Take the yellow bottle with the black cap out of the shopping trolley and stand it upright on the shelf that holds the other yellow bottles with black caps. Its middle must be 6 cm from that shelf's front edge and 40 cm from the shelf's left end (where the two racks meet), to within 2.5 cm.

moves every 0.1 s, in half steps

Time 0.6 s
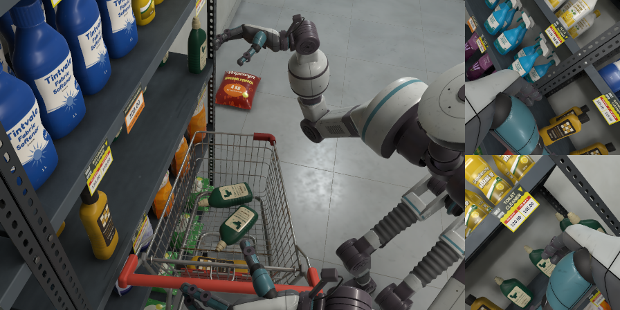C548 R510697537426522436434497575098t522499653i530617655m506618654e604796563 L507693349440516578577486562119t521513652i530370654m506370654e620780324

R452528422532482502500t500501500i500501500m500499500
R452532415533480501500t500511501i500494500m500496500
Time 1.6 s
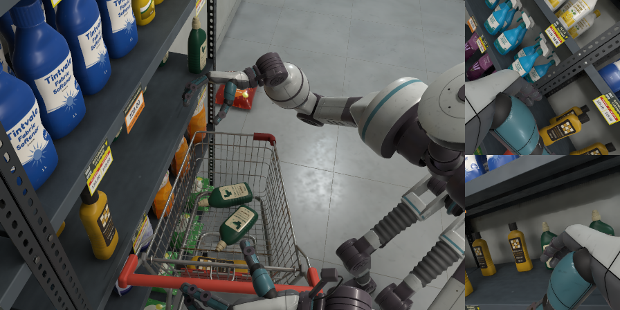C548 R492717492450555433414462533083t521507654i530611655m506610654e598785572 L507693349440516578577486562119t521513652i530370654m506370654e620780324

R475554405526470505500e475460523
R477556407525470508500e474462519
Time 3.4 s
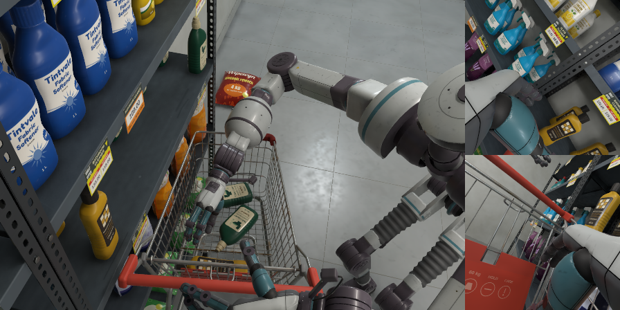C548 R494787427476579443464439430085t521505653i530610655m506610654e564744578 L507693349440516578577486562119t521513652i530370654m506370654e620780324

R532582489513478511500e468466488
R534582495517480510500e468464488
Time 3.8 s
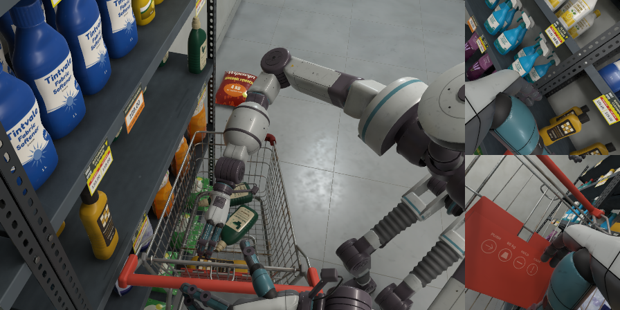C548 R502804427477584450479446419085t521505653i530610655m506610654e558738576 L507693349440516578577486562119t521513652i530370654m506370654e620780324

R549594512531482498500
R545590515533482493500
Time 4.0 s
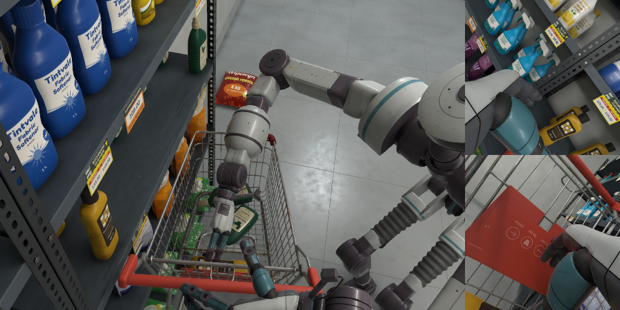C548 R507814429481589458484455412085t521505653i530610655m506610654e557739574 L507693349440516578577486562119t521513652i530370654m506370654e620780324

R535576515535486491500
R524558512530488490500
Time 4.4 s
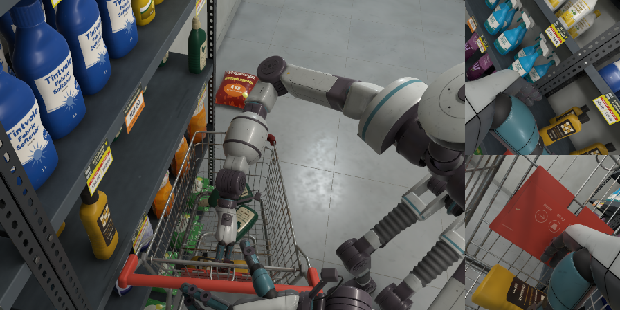C548 R511826432490596476489475404085t521505653i530610655m506610654e555744571 L507693349440516578577486562119t521513652i530370654m506370654e620780324

R502518499512496493500
R500506500505498497500
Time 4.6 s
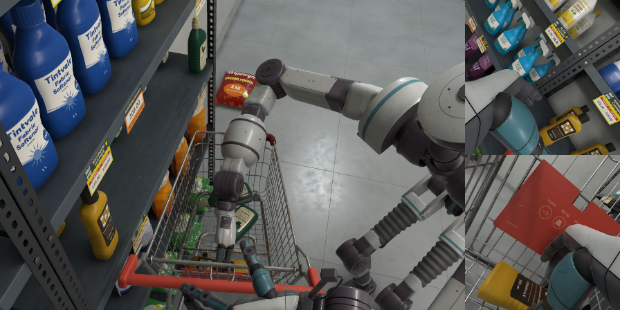C548 R512828432492597479490479403085t521505653i530610655m506610654e554746569 L507693349440516578577486562119t521513652i530370654m506370654e620780324

hold
hold
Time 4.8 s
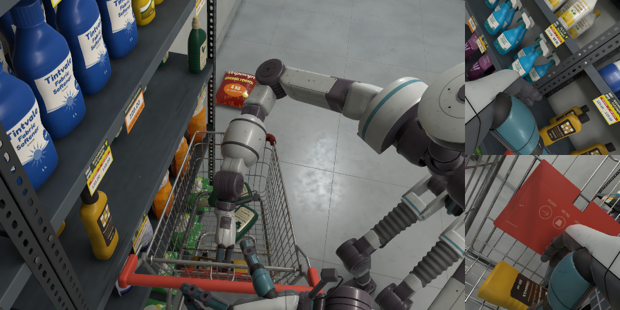C548 R512828432492598479490479403085t521505653i530610655m506610654e554746569 L507693349440516578577486562119t521513652i530370654m506370654e620780324

hold
hold
Re491484498
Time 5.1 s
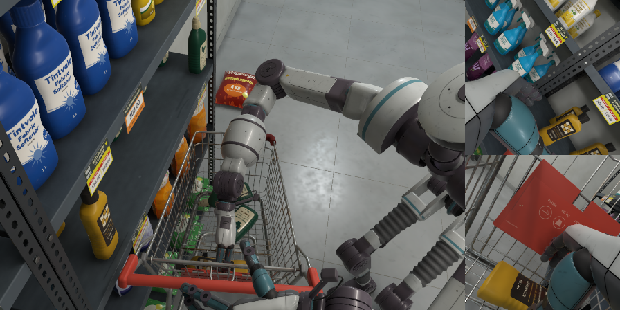C548 R512828432492598480490479403085t521505653i530610655m506610654e554746569 L507693349440516578577486562119t521513652i530370654m506370654e620780324

Re484474496
Re484474496
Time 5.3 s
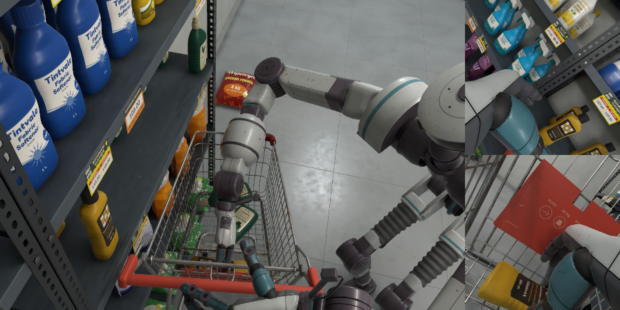C548 R512828432492598479490479403085t521505653i530610655m506610654e553743569 L507693349440516578577486562119t521513652i530370654m506370654e620780324

Re487478497
Re486478495
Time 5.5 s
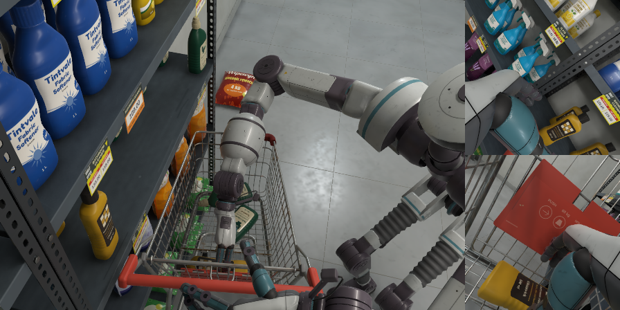C548 R512828432492598480490479403085t521505653i530610655m506610654e551741568 L507693349440516578577486562119t521513652i530370654m506370654e620780324

Re486476495
hold
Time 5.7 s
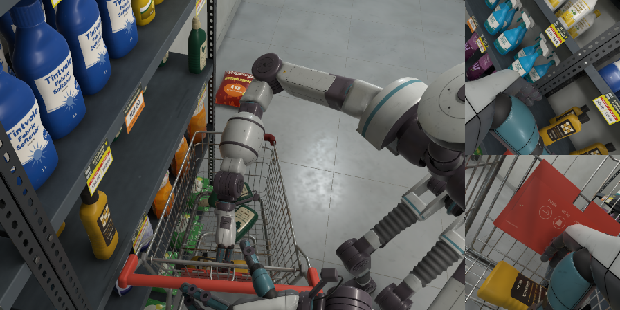C548 R512828432492598479490479403085t521505653i530610655m506610654e550739568 L507693349440516578577486562119t521513652i530370654m506370654e620780324

Re491482496
Re488480495
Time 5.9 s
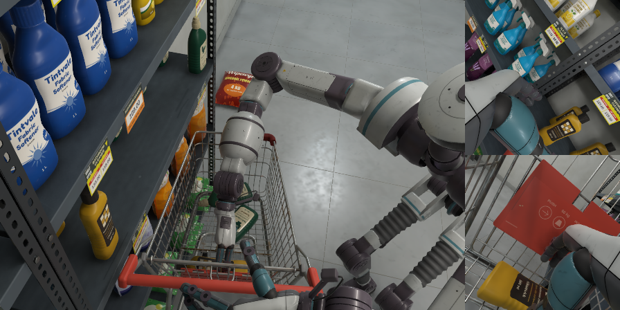C548 R512828432492598479490479403085t521505653i530610655m506610654e549737568 L507693349440516578577486562119t521513652i530370654m506370654e620780324

Re486476493
hold
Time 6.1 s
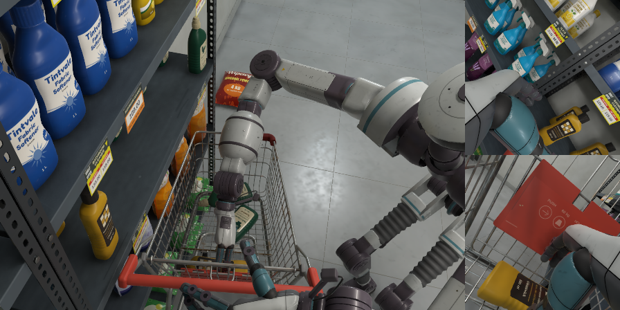C548 R512828432492598479490479403085t521505653i530610655m506610654e548735567 L507693349440516578577486562119t521513652i530370654m506370654e620780324

Re490484494
hold
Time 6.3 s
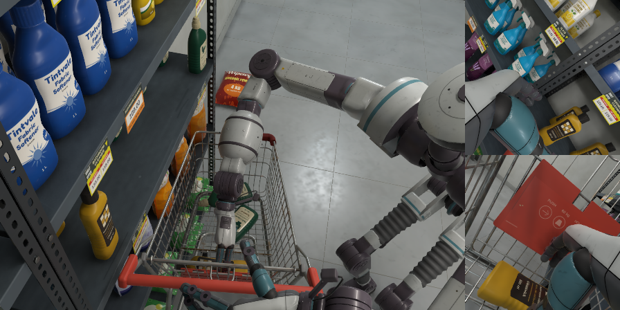C548 R512828432492598479490479403085t521505653i530610655m506610654e547733567 L507693349440516578577486562119t521513652i530370654m506370654e620780324

hold
hold
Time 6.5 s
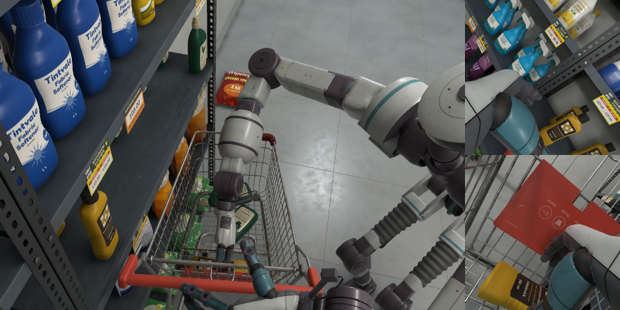C548 R512828432492598479490479403085t521505653i530610655m506610654e547733566 L507693349440516578577486562119t521513652i530370654m506370654e620780324

R497526505499500498500
R496552509499498496500
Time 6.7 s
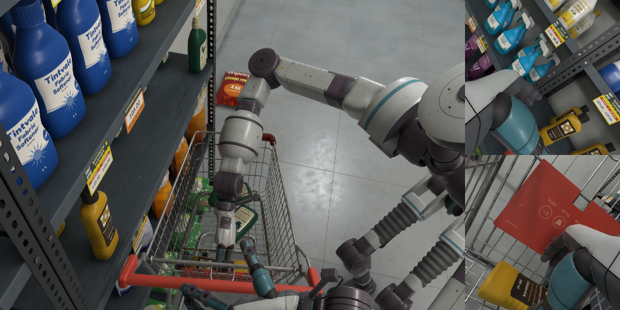C548 R512829432492598479490479403085t521505653i530610655m506611654e547733566 L507693349440516578577486562119t521513652i530370654m506370654e620780324

R496568509499498496500
R496562507499500496500
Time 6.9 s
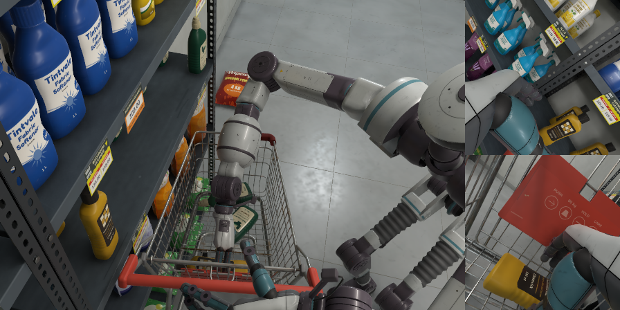C548 R511836433494598479490478403085t521505653i530610655m506610654e546736565 L507693349440516578577486562119t521513652i530370654m506370654e620780324

R499548504
R499528504
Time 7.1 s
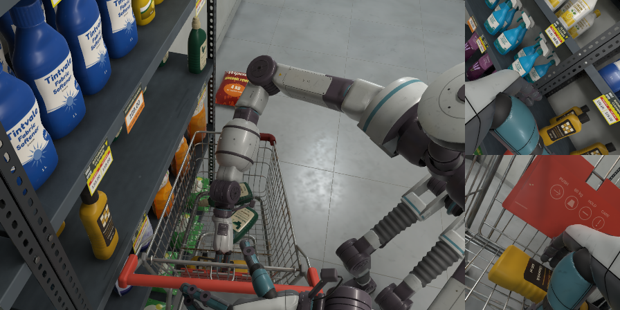C548 R511842433496598479490478403085t521505653i530610655m506610654e546739563 L507693349440516578577486562119t521513652i530370654m506370654e620780324

R500512515502500501500
R501502527504500501500
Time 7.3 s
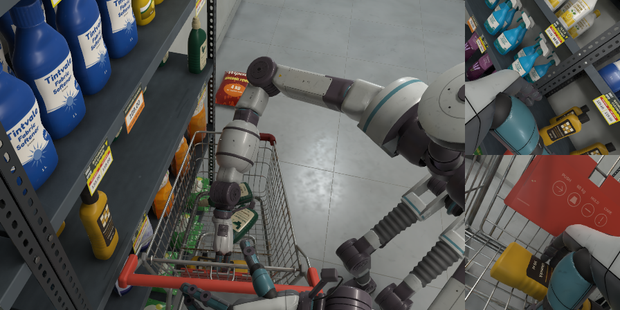C548 R511843434495598479490479403086t521505653i530612655m506611655e546739564 L507693349440516578577486562119t521513652i530370654m506370654e620780324

R502500531508500500500
R502500524510500499500i500497499m500498500
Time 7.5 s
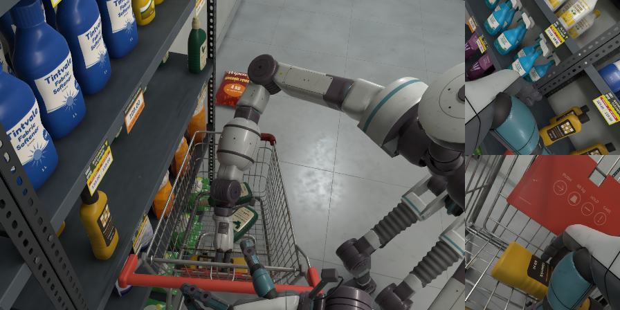C548 R511842437495598481490481402086t522506653i530613655m506612655e547737565 L507693349440516578577486562119t521513652i530370654m506370654e620780324

R499504504510500497500
R499510490510500497500i500497500m500497500
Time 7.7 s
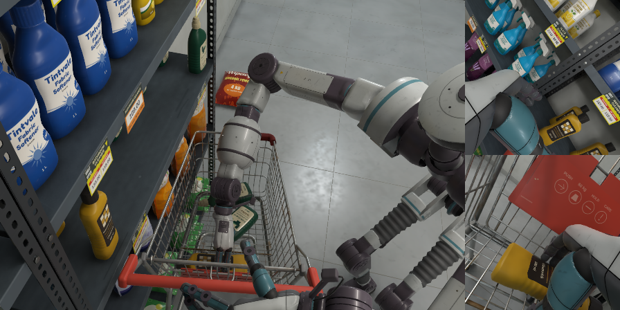C548 R511842438495598483490483402086t522506653i530612654m506612654e547737565 L507693349440516578577486562119t521513652i530370654m506370654e620780324

R498518486514500496500
R500526492518500497500
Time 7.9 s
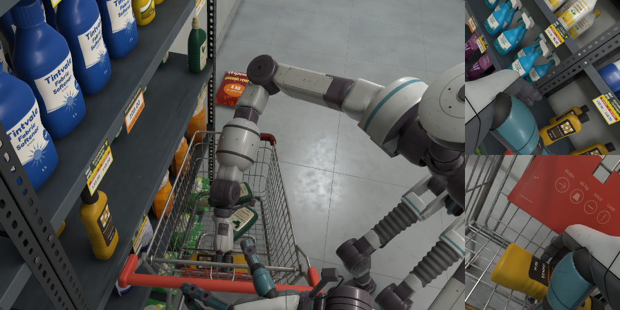C548 R511843436496599487490486401085t522505653i530611654m506611654e545738563 L507693349440516578577486562119t521513652i530370654m506370654e620780324

R500524500i500498500e485506481
hold
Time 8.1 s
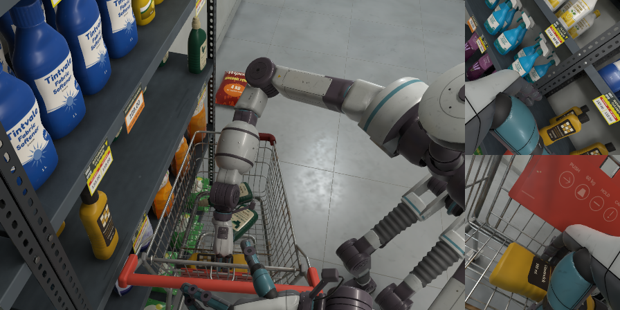C548 R512846437497600492490491401085t522505653i530610654m506611654e544739561 L507693349440516578577486562119t521513652i530370654m506370654e620780324

hold
Ri500501500
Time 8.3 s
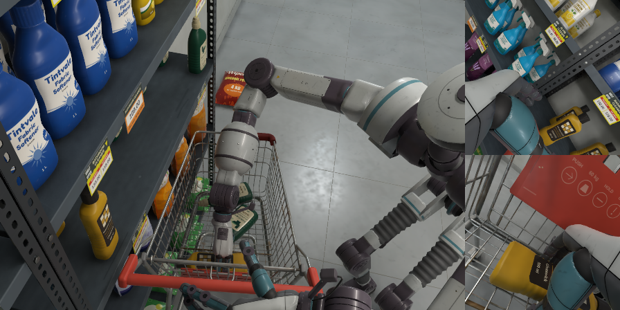C548 R511846437497600492490492401084t522505653i530609654m506611654e543739561 L507693349440516578577486562119t521513652i530370654m506370654e620780324

R500500500502500499500t500503500i500497500m500499500
Rt500506500i500494500
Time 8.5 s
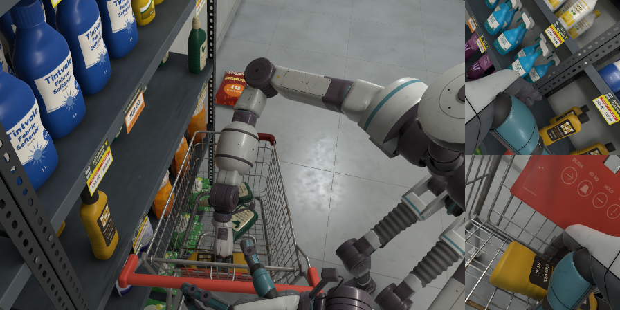C548 R511846437497600493490492401084t522506653i530609654m506611654e543739561 L507693349440516578577486562119t521513652i530370654m506370654e620780324

Rt500506500m500499500
Rt499506500i500500501m500499500
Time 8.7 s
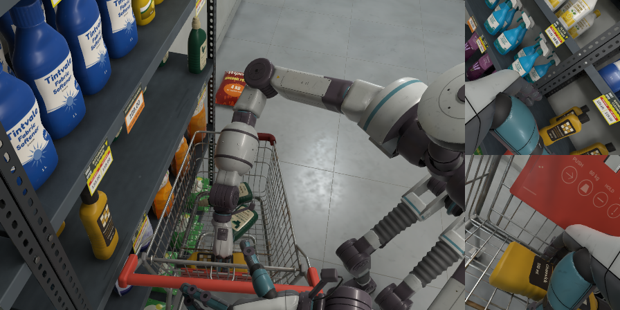C548 R511846437497600493490493401078t522510653i530607654m506610654e543739561 L507693349440516578577486562119t521513652i530370654m506370654e620780324

Rt499505500i500501500m500501500
Rt500505500i500501500
Rt500506500i500495500m500497500
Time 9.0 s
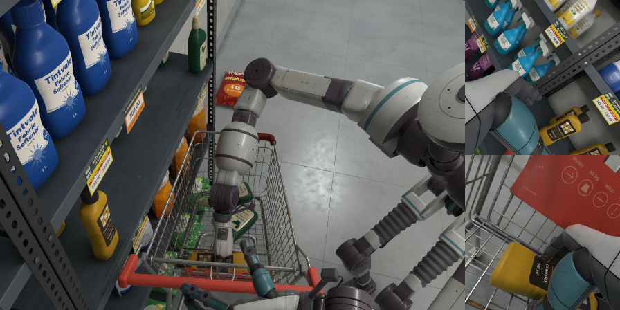C548 R511846437497600493490493401076t521513653i530608655m506611654e543739561 L507693349440516578577486562119t521513652i530370654m506370654e620780324

Rt501519499i500486500m500492500
Rt502532495i500478498m500488498
Rt502535494i499477498m500488499
Rt503536493i499476497m500487498
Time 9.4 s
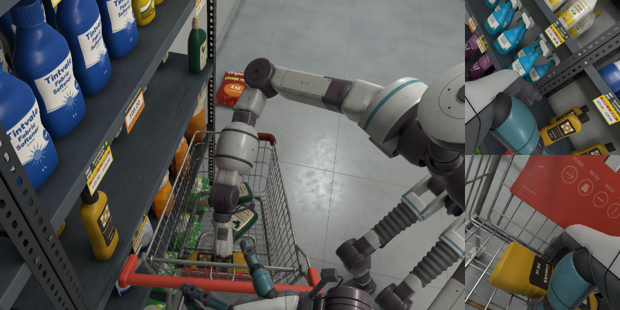C548 R511846437497600493490493401071t521515653i530605655m506608654e543739561 L507693349440516578577486562119t521513652i530370654m506370654e620780324

Rt503536493i499476497
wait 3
R500498500
R500496500
R500488500
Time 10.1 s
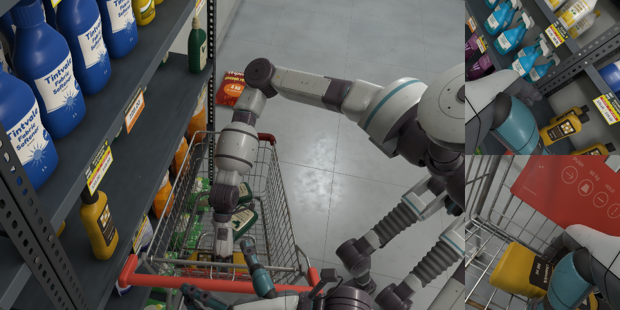C548 R511846437497600493490493401071t521515653i530605654m506608654e543739561 L507693349440516578577486562119t521513652i530370654m506370654e620780324

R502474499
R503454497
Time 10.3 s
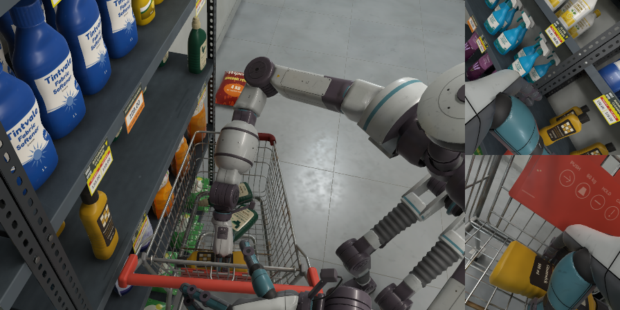C548 R511843437497600493490493401071t522515653i529605654m506607654e543738561 L507693349440516578577486562119t521513652i530370654m506370654e620780324

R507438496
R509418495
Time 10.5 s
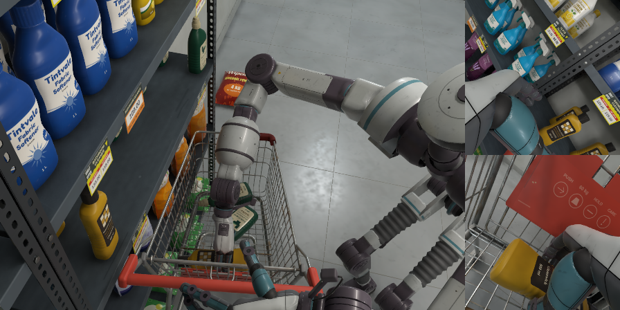C548 R512837436497600493490493401070t522515653i529605654m506607654e544736563 L507693349440516578577486562119t521513652i530370654m506370654e620780324

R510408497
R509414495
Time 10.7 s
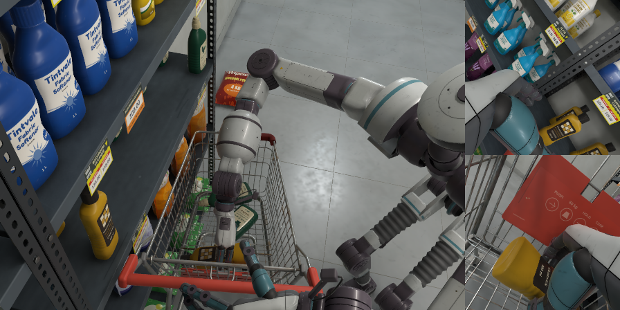C548 R513830436497600493490493401070t522515653i529605654m506607654e545732565 L507693349440516578577486562119t521513652i530370654m506370654e620780324

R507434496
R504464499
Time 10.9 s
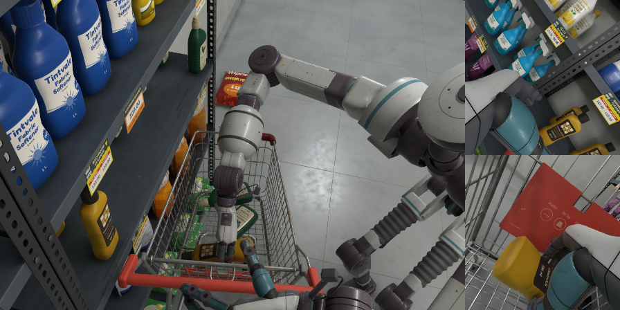C548 R514823436497600493490493401070t522515653i529605654m506607654e546730567 L507693349440516578577486562119t521513652i530370654m506370654e620780324

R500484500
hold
